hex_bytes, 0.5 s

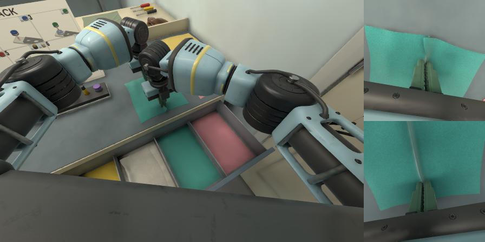R -80 426 359, -4 100 7, 87 0 49, 2. L -159 427 502, 0 100 0, 87 0 49, 4. Base. Head 6 57. Camera 1243, 0 84 54, 100 0 0

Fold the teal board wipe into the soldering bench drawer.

8237FC62280486C7FBFFE7FF7FD6217FA843801FFF800800800800800
